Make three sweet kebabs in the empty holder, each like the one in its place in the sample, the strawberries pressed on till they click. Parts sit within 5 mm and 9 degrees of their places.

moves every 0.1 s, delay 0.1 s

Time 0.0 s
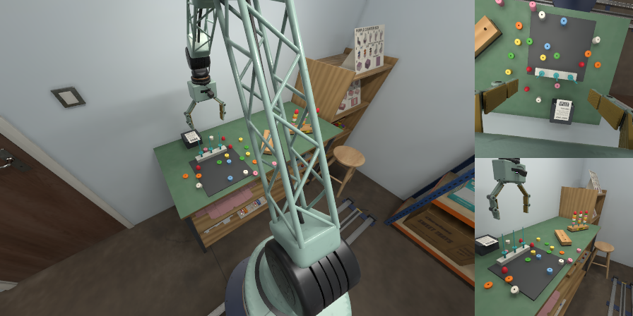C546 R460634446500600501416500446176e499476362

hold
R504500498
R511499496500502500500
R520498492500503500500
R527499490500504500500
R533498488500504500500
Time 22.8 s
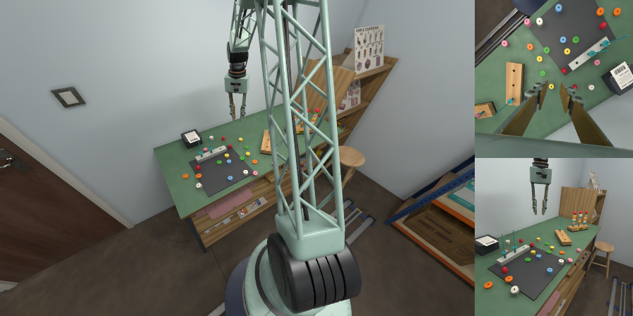C546 R501633465502600501402501522036e520478372

R457501480
R457501479
R459500478
R459499479
R459500480
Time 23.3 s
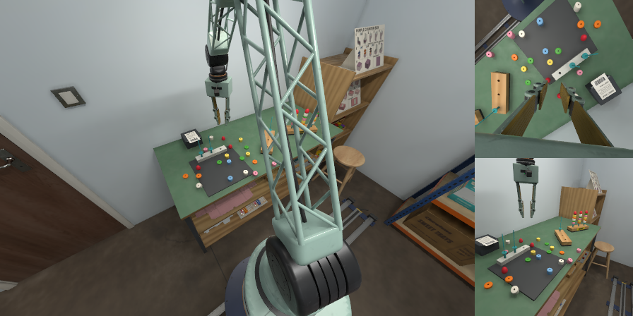C546 R479633454502600501402501522036e508475365

R460507481
R465516483
R476530489
R489540495
R496544499
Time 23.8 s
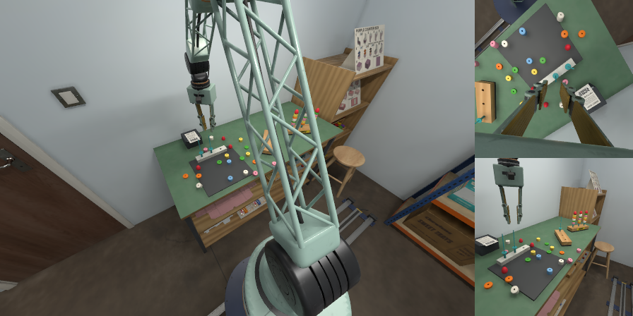C546 R460640444502600501402502521036e497478364

R499543500
R500537500
R501531500
R501523500
R500516500
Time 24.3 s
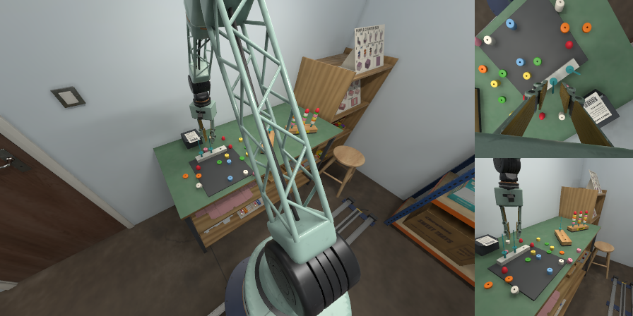C546 R459661444501600500402501522036e492488374

R500508499
hold
hold
hold
hold
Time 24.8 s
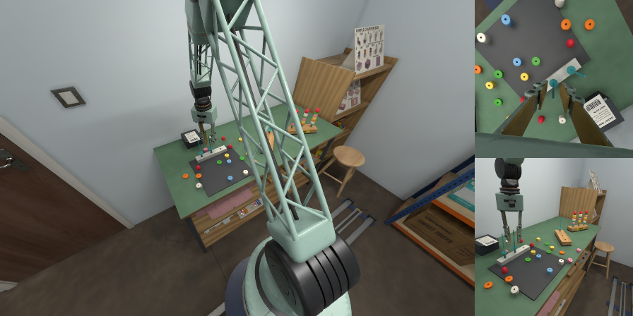C546 R459666444501600501402500521036e491490375

R500500500500500500484
hold
R501501500
hold
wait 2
R500499500500500500489
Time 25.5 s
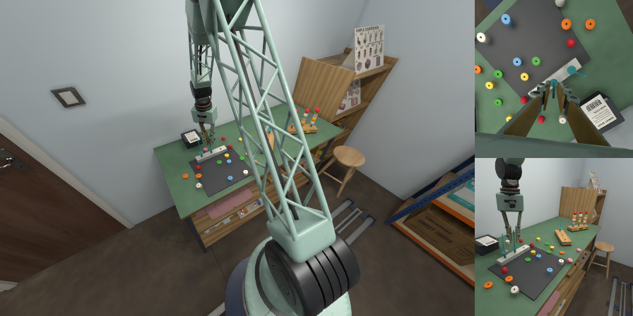C546 R459666444501600500402500521020e491490376

hold
R501500500
hold
R500500500500500500492
R500500500
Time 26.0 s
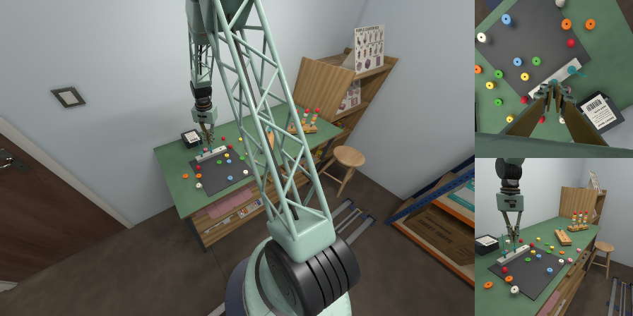C546 R459666444500600501402500521008e491490376

hold
hold
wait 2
R500498500
R500496500
R500493500
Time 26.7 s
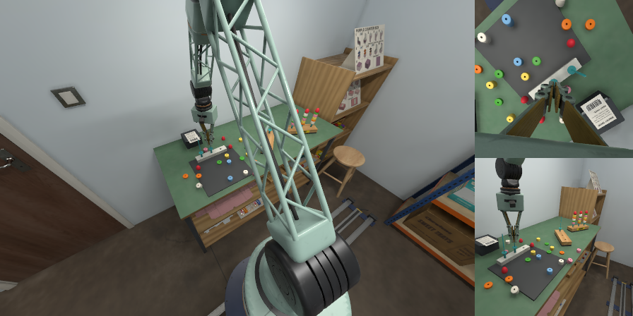C546 R459665444501600501402500521004e491490375

R500490500
R500487500
R499485501
R499483501
R500481500
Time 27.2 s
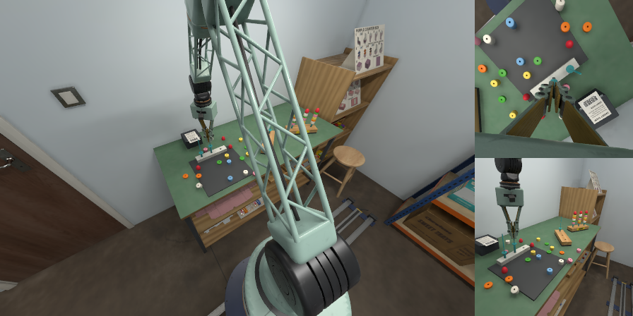C546 R459659444500600501402500521004e493487373

R504476502
R511472504
R524475508
R535484511
R542494514
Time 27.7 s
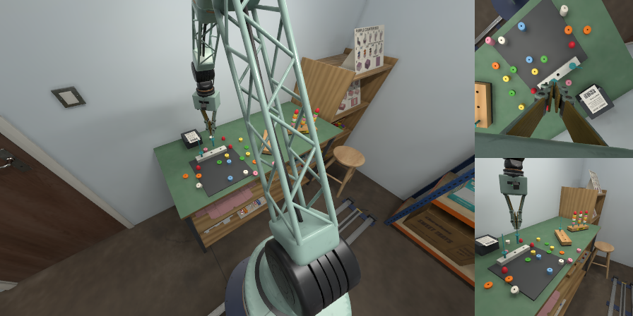C546 R466646446500600501402500521004e498480368

R544498513
R545501514
R546502514
R545502514
R543501513
